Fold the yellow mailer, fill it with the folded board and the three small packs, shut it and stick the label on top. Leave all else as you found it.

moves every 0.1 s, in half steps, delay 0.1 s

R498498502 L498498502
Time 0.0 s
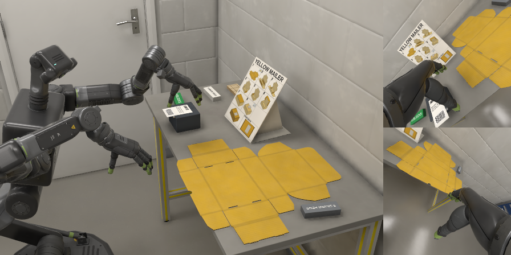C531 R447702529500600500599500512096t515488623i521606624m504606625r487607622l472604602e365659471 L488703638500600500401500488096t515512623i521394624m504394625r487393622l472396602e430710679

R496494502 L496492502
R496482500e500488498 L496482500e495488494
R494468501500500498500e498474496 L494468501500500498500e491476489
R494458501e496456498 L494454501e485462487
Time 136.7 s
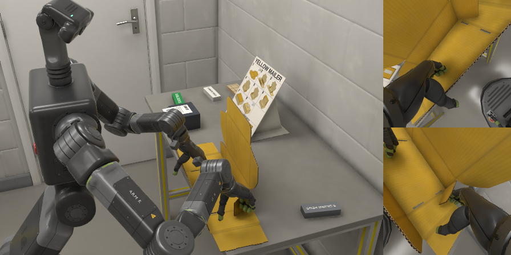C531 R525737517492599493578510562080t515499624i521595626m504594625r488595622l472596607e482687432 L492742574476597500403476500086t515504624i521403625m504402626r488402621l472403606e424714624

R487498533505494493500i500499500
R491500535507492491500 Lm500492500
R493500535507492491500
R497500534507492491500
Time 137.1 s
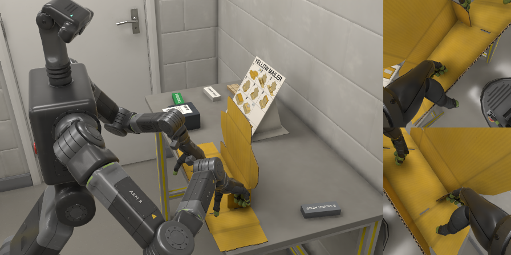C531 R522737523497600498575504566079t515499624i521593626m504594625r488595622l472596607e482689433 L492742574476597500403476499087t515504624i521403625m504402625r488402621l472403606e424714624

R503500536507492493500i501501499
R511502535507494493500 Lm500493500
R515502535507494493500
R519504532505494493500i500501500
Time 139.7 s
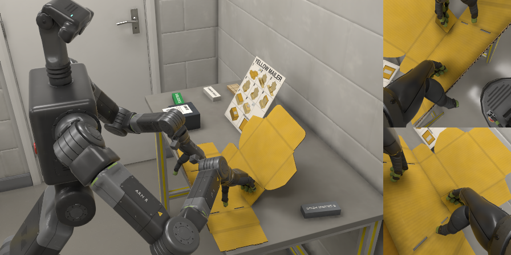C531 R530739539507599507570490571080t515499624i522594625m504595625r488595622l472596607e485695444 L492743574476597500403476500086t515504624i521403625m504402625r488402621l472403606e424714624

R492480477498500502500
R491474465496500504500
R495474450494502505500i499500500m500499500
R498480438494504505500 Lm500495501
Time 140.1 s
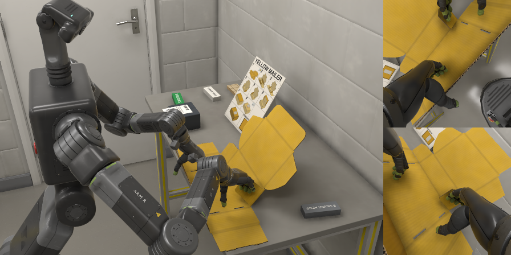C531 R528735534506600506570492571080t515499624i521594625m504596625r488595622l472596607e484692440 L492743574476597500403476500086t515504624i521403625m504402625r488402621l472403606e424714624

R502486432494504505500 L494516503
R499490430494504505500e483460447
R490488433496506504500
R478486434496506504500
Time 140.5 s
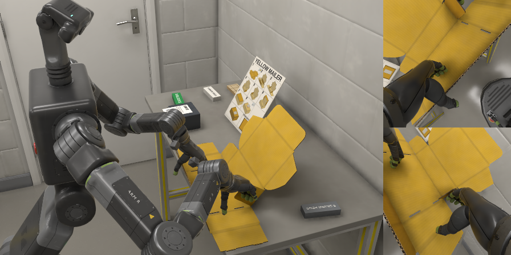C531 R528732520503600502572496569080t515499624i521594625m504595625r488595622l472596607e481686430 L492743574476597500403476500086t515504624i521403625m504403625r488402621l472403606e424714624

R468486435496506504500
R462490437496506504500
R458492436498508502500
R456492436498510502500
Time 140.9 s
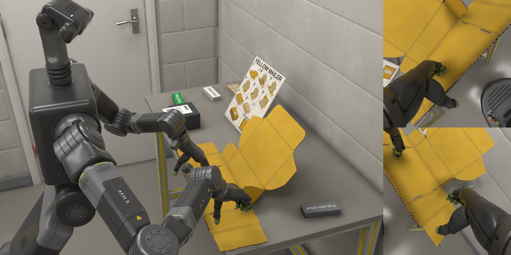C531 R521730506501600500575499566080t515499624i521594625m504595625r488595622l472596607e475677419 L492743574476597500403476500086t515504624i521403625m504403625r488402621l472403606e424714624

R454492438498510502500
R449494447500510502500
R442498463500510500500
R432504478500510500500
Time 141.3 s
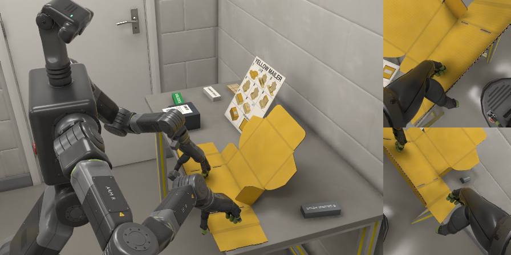C531 R511729494500600500580499560080t515499624i521594625m504595625r488595622l472596607e465666408 L492743574476597500403476500086t515504624i521403625m504402625r488402621l472403606e424714624

R423514495498510500500
R422522505498510502500
R438528520500508502500
R455530530500506502500
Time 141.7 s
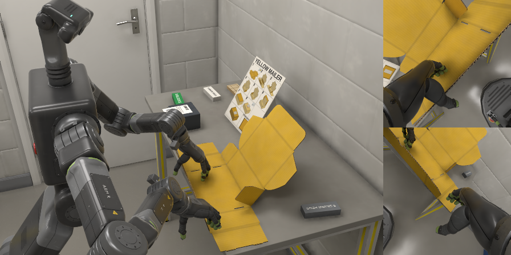C531 R496732493501600500584499554080t515499624i521594625m504595625r488595622l472596607e460662405 L492743574476597500403476500086t515504624i521403625m504402625r488402621l472403606e424714624

R472528543
R480524548
R490520541 Lm499495502
R491514531
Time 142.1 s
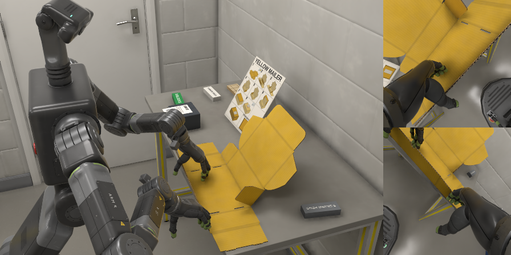C531 R490737500500600500585500552079t515499624i521594625m502593625r488595622l472596607e461674409 L492743574476597500403476499086t515504624i521403625m504402625r488402621l472403606e424714624

R494508521500498500500
Lm502494501
Rm503503500
Rm504503500
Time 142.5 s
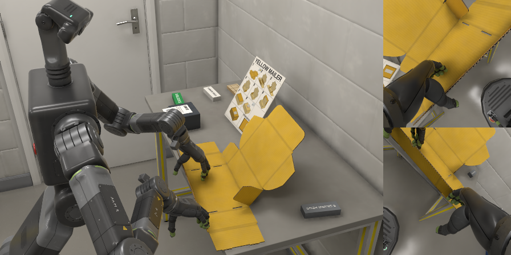C531 R490738502501600500586499551079t515499624i521594625m501593625r487595622l472596607e462679412 L492743574476597500403476499086t515504624i521403625m502403626r488402621l472403606e424714624

Lm503494500
Rm504503500 Lt503483500m502496500
Rm505504500 Lt504470501
Lt504471500
Rm506504500 L496514498t503473497
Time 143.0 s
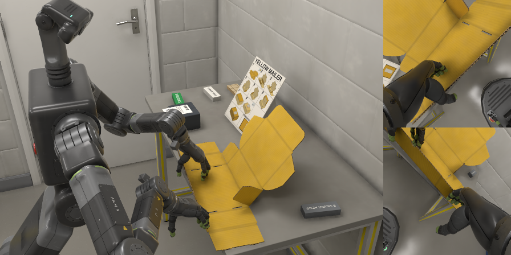C531 R490738502501600500586499551080t515499624i521594625m501594625r487595622l472596607e462679412 L492743574476597500403476499065t518483625i521403625m502403625r488402621l472403606e424714624

Rm506503500 Lt503473495
Rm507503500 Lt503474493
Rm507503500 Lt502479493
Lt501490496m502498501
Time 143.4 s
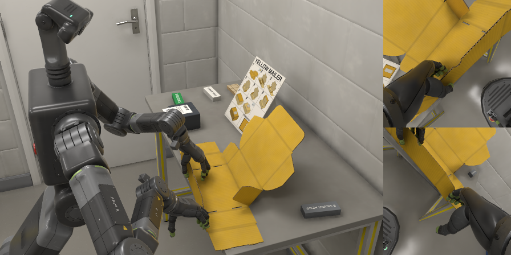C531 R489738502501600500586499551080t515499624i521594625m503594625r488595622l472596607e462679412 L492743574476597500403476499040t520457622i521402625m502402625r488402621l472403606e424714624

Lt499505500m502498502
hold
Lt497518504
Lt497513504m501498501
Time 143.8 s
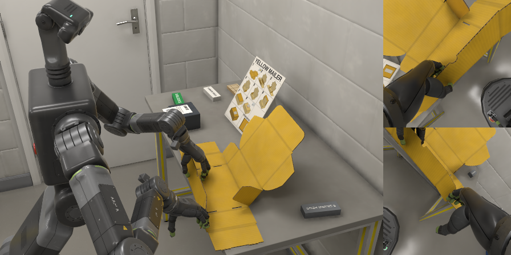C531 R490738502501600500586499551080t515499624i521594625m505594626r488595622l472596607e462679412 L492743574476597500403476498041t519459621i521403625m502404625r488402621l472403606e424714624

Lt498508502
Lt500495500
hold
Rm504503499
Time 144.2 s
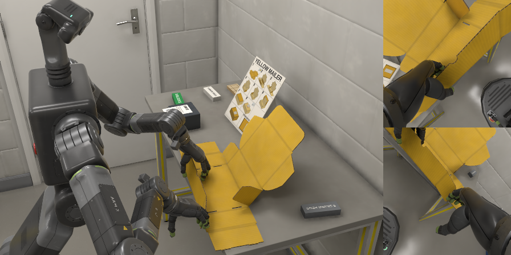C531 R489738502501600500586499551080t515499624i521594625m505594626r488595622l472596607e462679412 L492743574476597500403476499049t517467624i521403625m502404625r488402621l472403606e424714624

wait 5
Rm504504500 Lm501498501
hold
Rm503504500
hold
hold
R511500505498496502500
R522498502m504504499e512486501
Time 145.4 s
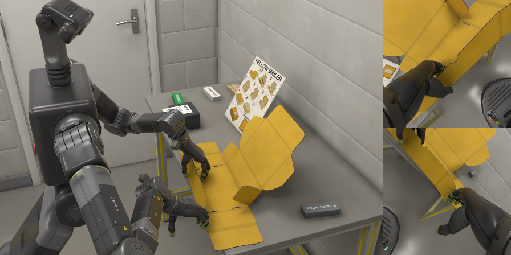C531 R489738502501600500586499551080t515499624i521594625m504594625r488595622l472596607e462679412 L492743574476597500403476499046t517464624i521403625m502404625r488402621l472403606e424714624

R530498503
R531496505500496502500
R531498505m501502500
R531498507500496500500m499500500
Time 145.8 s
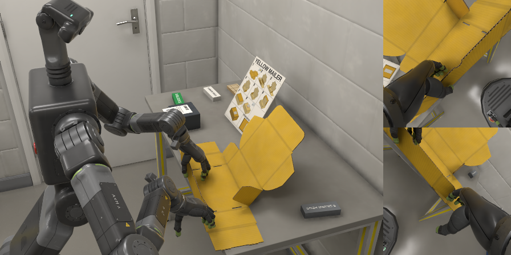C531 R494738503499600500585500552081t515499624i521594625m508597625r488595622l472596607e464678412 L492743574476597500403476499046t517464624i521403625m502404625r488402621l472403606e424714624

R531498509 Lm501499500
R531496511500494500500m500499500
R531498511498492500500m499499501
R529500511498486500500 Lm501499501
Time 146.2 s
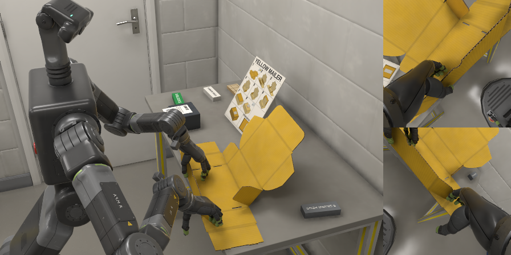C531 R500738504500600500584500555081t515499624i521594625m507596625r488595622l472596607e466678413 L492743574476597500403476499046t517464624i520403625m502404625r488402621l472403606e424714624

R525500514500484500500m498499500
R526500518500484500500m498499500
R524500522500484500500i501501500m498499500
R522500524500484500500i501502500
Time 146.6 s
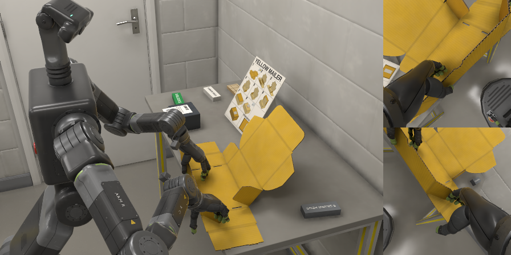C531 R505738507500600499578501563080t515499624i520593625m505595625r488595622l472596607e469679415 L492743574476597500403476499046t517464624i520403625m502404625r488402621l472403606e424714624

R514500517500488500500 Li501500500
Lt500496499
Lt501493497
Lt500493497
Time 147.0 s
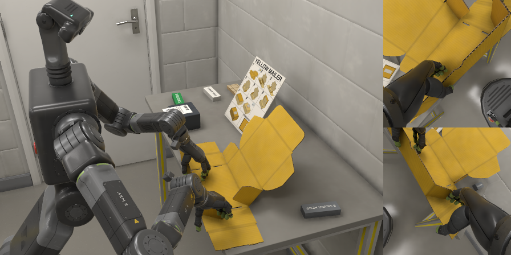C531 R508738509500600499573501568080t515499624i521594626m504595625r488595622l472596607e471680417 L492743574476597500403476499045t517464624i520403625m502404625r488402621l472403606e424714624

Lt500493497
Lt500492497m500499501
Lt500491497i501501501
L494516501
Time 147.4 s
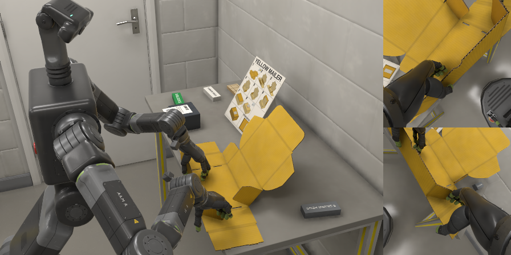C531 R508738509500600499573501568080t515499624i521594626m504595625r488595622l472596607e471680417 L492743574476597500403476499044t517462623i520402625m502403625r488402621l472403606e424714624

hold
L496516500t499500501
Ri500501499 Lt499499500
Lt499498499
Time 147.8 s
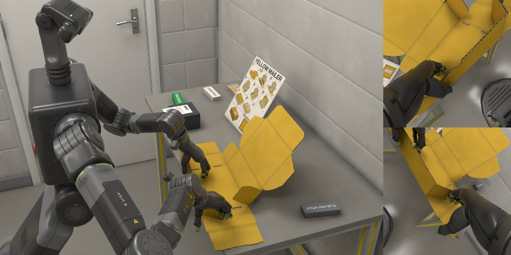C531 R507738509500600499573501568080t515499624i521594626m504595625r488595622l472596607e471680417 L492743574476597499403476499044t517462624i520403626m502403625r488402621l472403606e424714624

Lt499496498
Li501500500
Lt499495498
hold
R504498504500498500500i500502500
R507498507500496500500
R509498513500492500500
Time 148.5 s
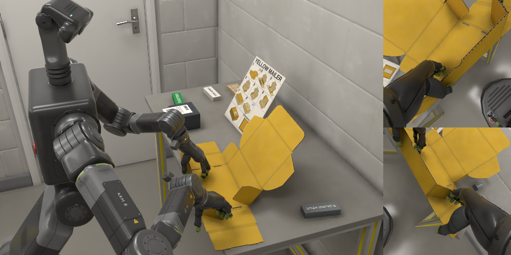C531 R508738509500600499573501569080t515499624i521594625m504595625r488595622l472596607e471680417 L492743574476597499403476499044t517462623i520403626m502403625r488402621l472403606e424714624

R514498519500486500500
R514498525500482500500i500502500
R515498529500480500500
R509498531502480500500
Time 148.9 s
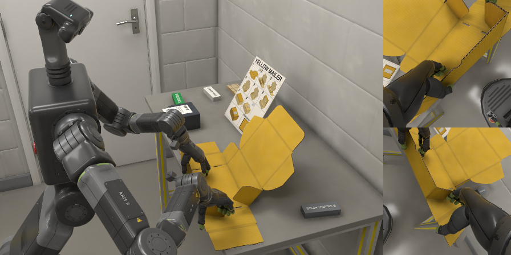C531 R510738512500600499566501576080t515499624i521595625m504595625r488595622l472596607e473680419 L492743574476597499403476499044t517462623i520403626m502403625r488402621l472403606e424714624

R505498532502482500500
R501498534500484500500
R501500534500486500500i501500500
R499500532500486500500
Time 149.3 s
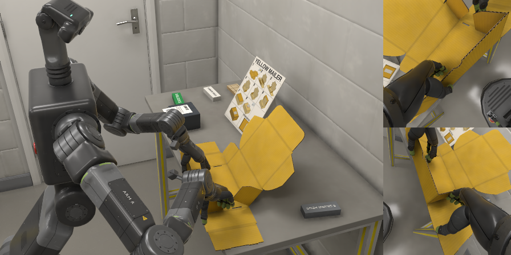C531 R511738519500600500556500583081t515499624i521595625m504595625r488595622l472596607e477682423 L492743574476597499403476499044t517462623i520403626m502403625r488402621l472403606e424714624

R497500530500488500500
R491498531500492500500
R485496532500494500500
R479496528
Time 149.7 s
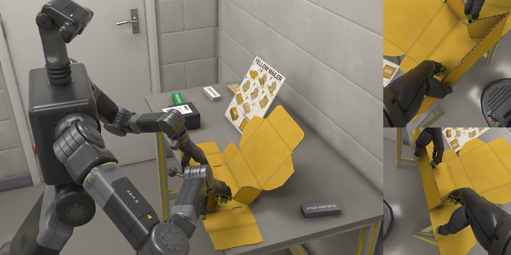C531 R509738525500600500550500587080t515499624i521595625m504595625r488595622l472596607e479684427 L492743574476597499403476499044t517462623i520403626m502404625r488402621l472403606e424714624

R476498524500496500500
R474502521
R472502519
R475500514
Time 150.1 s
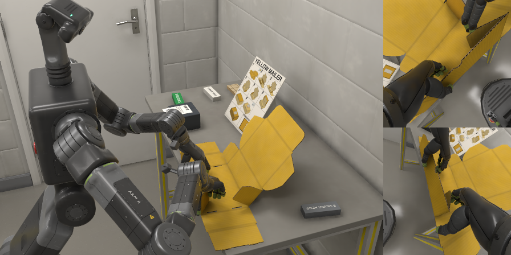C531 R504738529500600500548499588080t515499624i521595625m504595625r488595622l472596607e480687430 L492743574476597499403476499044t517462623i520403626m502404625r488402621l472403606e424714624

R479500512
R487500507i500499500
R492502505
hold
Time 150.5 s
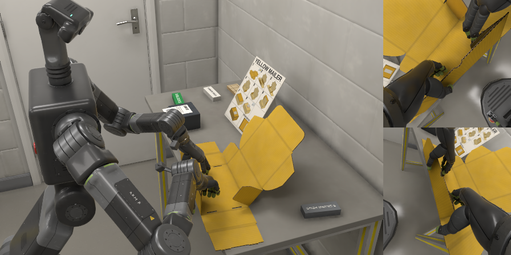C531 R500738531500600500548499588080t515499624i521594625m504595625r488595622l472596607e480689431 L492743574476597499403476499044t517462623i520403626m502403625r488402621l472403606e424714624

R498500502
hold
hold
R502500502
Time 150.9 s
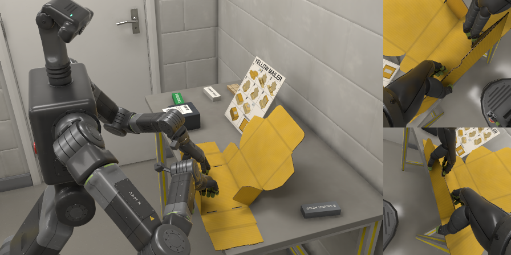C531 R500738531500600500548500588080t515499624i521594625m504595625r488595622l472596607e480690431 L492743574476597499403476499044t517462623i520403626m502404625r488402621l472403606e424714624

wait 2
R512500499
R524500496498500500500
R539500486e511480493
R548500477
R546498457
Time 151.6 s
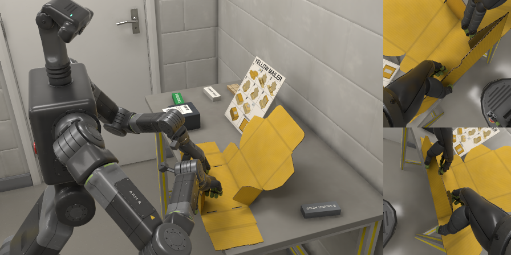C531 R503738530500600500548500588080t515499624i521594625m504595625r488595622l472596607e481688431 L492743574476597499403476499044t517462623i520403626m502403625r488402621l472403606e424714624

R535494442500504502500
R528490431500506502500 L494516501501502508500
R528482431500506500500
R534466436500508500500
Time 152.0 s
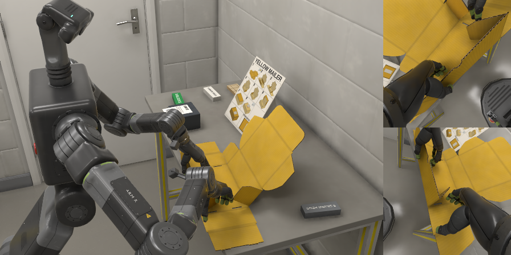C531 R511737519499600500550501587080t515499624i521594625m504595625r488595622l472596607e478681424 L492743574476597500403476499044t517462623i520403626m502404625r488402621l472403606e424714624

R539450448500508500500 L496516500
R543438464498508500500
R544434478498510500500
R546432496500510500500
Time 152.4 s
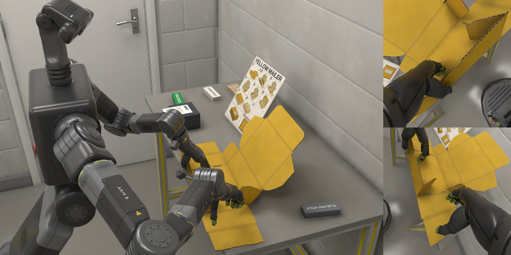C531 R518728508500600500554500584080t515499624i521594625m504595625r488595622l472596607e475672417 L492743574477597500403477499044t517462623i520402626m502403625r488402621l472403606e424714624

R551434509500510500500
R556438517500510500500
R560440520500510500500
R562442520500510500500
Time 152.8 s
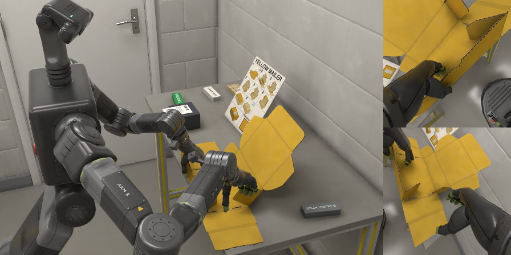C531 R528715508500600500560500580080t515499624i521594625m504595625r488595622l472596607e479670419 L492743574477597500403477499044t517462623i520403626m502403625r488402621l472403606e424714624

R566446522498508500500
R567454524498508500500e544492544
R571462527500510500500
R573470531500510500500
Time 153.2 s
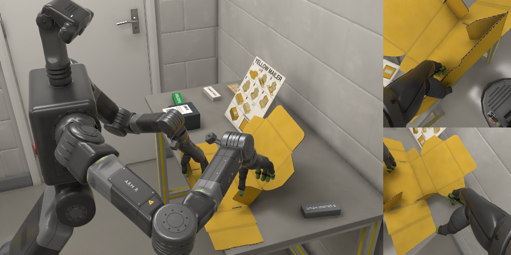C531 R540704512500600499565501576080t515499624i521594625m504595625r488595622l472596607e488669427 L492743574477597500403477499044t517462623i520403626m502404625r488402621l472403606e424714624

R573478533500510500500
R578480535500510498500
R578484535500510498500
R571490533500508500500
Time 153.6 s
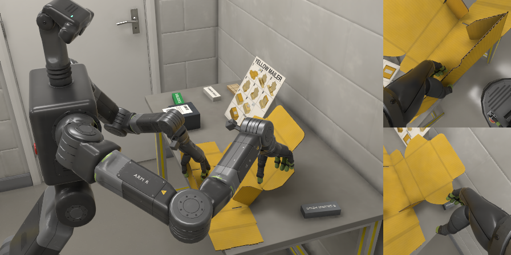C531 R555699518499600500570501571080t515499624i521594625m504595625r488595622l472596607e496668439 L492743574477597500403477499044t517462623i520403626m502404625r488402621l472403606e424714624

R561500528500508500500
R548520522
R534540517
R519542510
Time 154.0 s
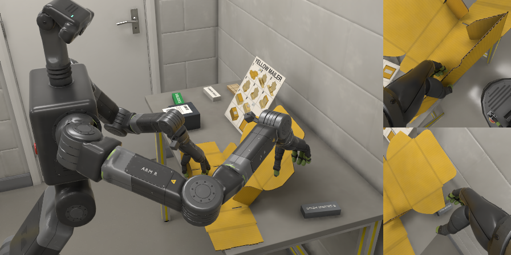C531 R568699524499600500573501568080t515499624i521594625m504595625r488595622l472596607e502668450 L492743574477597500403477500044t517462623i520403626m502404625r488402621l472403606e424714624

R511532507500500498500
R504516504
R502506502
hold
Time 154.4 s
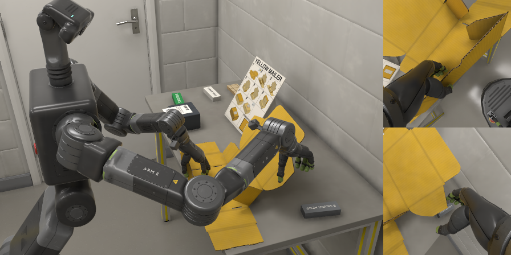C531 R570706525499600500574501568080t515499624i521594625m504595625r488595622l472596607e502671453 L492743574477597500403477499044t517462623i520403626m502404625r488402621l472403606e424714624

hold
R496500498
R489500495500498500500
R477498492500496500500
R467494489500492500500e487494469
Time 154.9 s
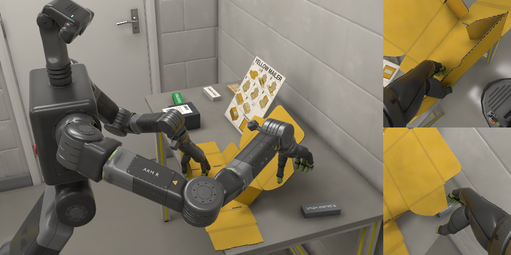C531 R570706525500600500573500568080t515499624i521594625m504595625r488595622l472596607e501671451 L492743574477597500403477500044t517462623i520403626m502404625r488402621l472403606e424714624

R460492486500490500500
R456488484500490500500
R454486486500490500500 L494518501
R455478488500490500500
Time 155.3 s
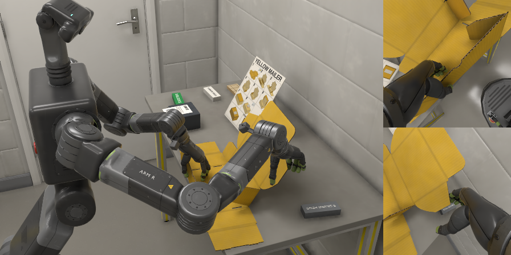C531 R562705522500600500569500572080t515499624i521594625m504595625r488595622l472596607e498670445 L492743574476597500403476500044t517462623i520403626m502404625r488402621l472403606e424714624

R455474488500488500500 L494516501
R455474490500488502500
R455480488500488502500
R455484488500488502500
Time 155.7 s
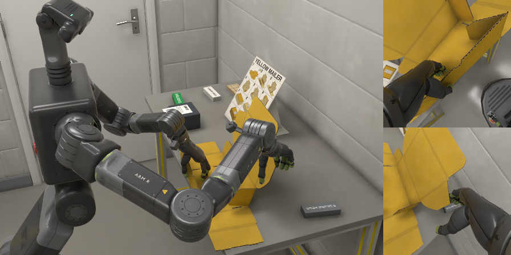C531 R553700519501600500564500577080t515499624i521594625m504595625r488595622l472596607e495669438 L492743574477597500403477499044t517462623i520403626m502404625r488402621l472403606e424714624

R453488488498488500500
R451490489498488500500
R445494487500490502500
R444496485500492502500
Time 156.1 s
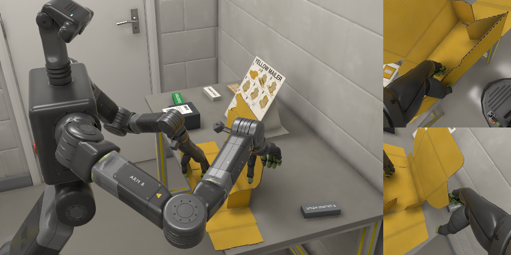C531 R543698516501600499557500582080t515499624i521594625m504595625r488595622l472596607e492668432 L492743574477597500403477499044t517462623i520403626m502404625r488402621l472403606e424714624

R461498490
R484500498
R519500508
R548500516500504502500
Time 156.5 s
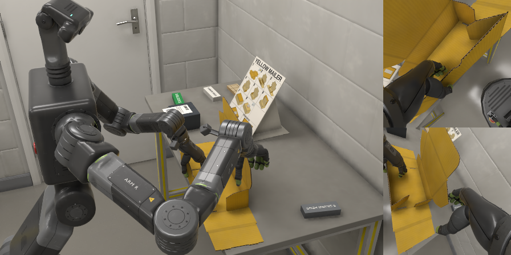C531 R535697514501600500554500584080t515499624i521595625m504595625r488595622l472596607e488667427 L492743574477597500403477499044t517462623i520403626m502404625r488402621l472403606e424714624

R558502519500508500500
R558506517500510500500e525500532
R554508517500510500500
R552510515500510500500
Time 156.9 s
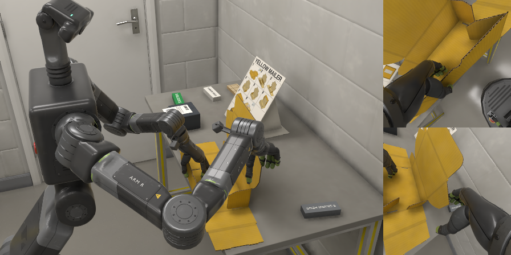C531 R545698517500600500558500582080t515499624i521594625m504595625r488595622l472596607e492668433 L492743574477597500403477499044t517462623i520403626m502404625r488402621l472403606e424714624

R549510511500510498500
R547508506500510498500
R543506490500508498500
R540506474500506498500
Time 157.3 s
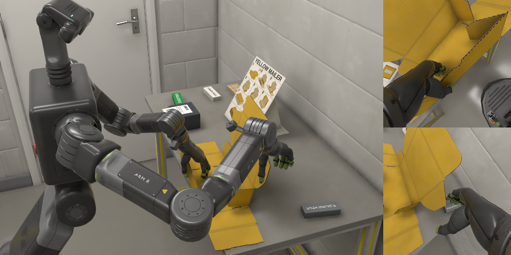C531 R555700519500600500563500578080t515499624i521594625m504595625r488595622l472596607e496669439 L492743574477597500403477499044t517462623i520403626m502404625r488402621l472403606e424714624

R528508461504504496500
R518510454507504493500
R509512451507504493500
R504508455507504493500
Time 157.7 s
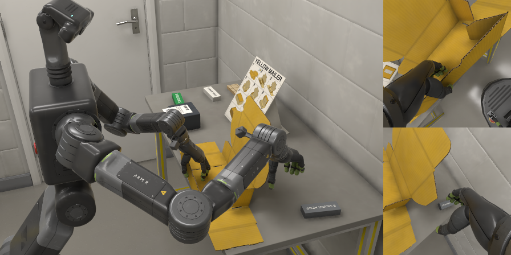C531 R561702512502600502566497575080t515499624i521594625m504595625r488595622l472596607e494669436 L492743574477597500403477500044t517462623i520403626m502404625r488402621l472403606e424714624

R501504468506504495500
R500502480
hold
R500500500500500500500
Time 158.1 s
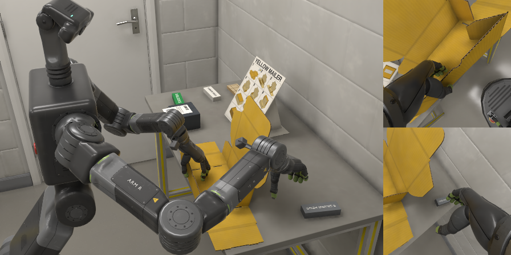C531 R561703505506600506567492573080t515499624i521594625m504595625r488595622l472596607e490670430 L492743574477597500403477499044t516462623i520403626m502404625r488402621l472403606e424714624

hold
R500500502
hold
Lt500505500i500499500m500501500l501500500
Lt499507500i500499500m500501500l501500500
Lt499508499i500499500m500499500l499500500
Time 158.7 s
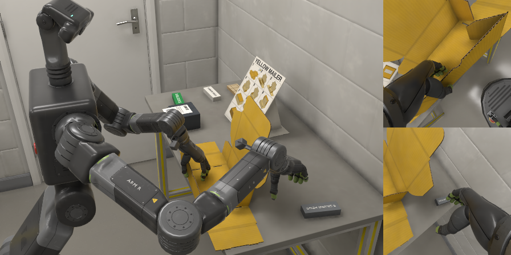C531 R561703504506600506567491573080t515499624i521594625m504595625r488595622l472596607e489670430 L492743574477597500403477499045t516463623i520403626m501404625r488402621l473404606e424714624

Li501499500m500499500l499500500
Lt500499500
Lt501496501
Lt501494501
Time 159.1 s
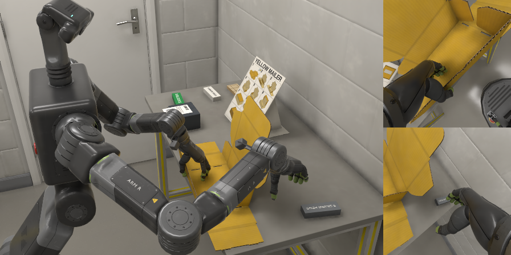C531 R561703504506600506567492573080t515499624i521594625m504595625r488595622l472596607e489670430 L492743574476597499403476500051t516470622i519403626m501404625r488402621l473405607e424714624

Lt501491500
Lt502489499
Lt502490498
Li501500500
